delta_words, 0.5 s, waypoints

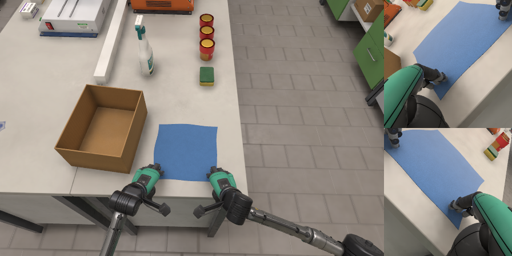R 93 822 268, -2 100 5, -22 -5 97, 96, tips 15 -12 123, 21 106 124, 4 109 125, -13 107 122, -28 104 102. L -113 822 278, 2 100 6, -29 6 -96, 96, tips 15 12 123, 21 -106 124, 4 -109 125, -13 -107 122, -28 -104 102. Camera 832, 2 84 54, 100 -2 0

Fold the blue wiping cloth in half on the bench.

R down 13 near 59 tipaway 8 ccw 1 tipleft 2t500500500i500500500m501495501 L left 2 down 12 near 61 tipaway 8 tipright 2i500500500m500504501
